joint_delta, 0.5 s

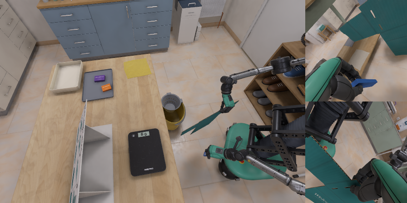R joints 47 7 -56 57 78 -83 -119, 440 40 742, 15 22 -96, -84 55 -1, 0, tips 15 38 124, 21 50 125, 4 50 126, -12 51 120, -28 48 109. L joints 3 53 -37 91 15 -29 48, 418 334 646, 1 0 -100, -100 0 -1, 9, tips 15 -34 124, 21 -58 126, 4 -57 126, -12 -50 122, -27 -52 109. Torso joints 287. Base. Camera 634 725 1657, 26 -49 -83, -90 -44 -2

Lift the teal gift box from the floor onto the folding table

R485462530422477491457501t503527488i498481490m501492495r500499499l501500499 L494470505461518507458491t500492498i500505498m500503499l500500500 T553 B500500500
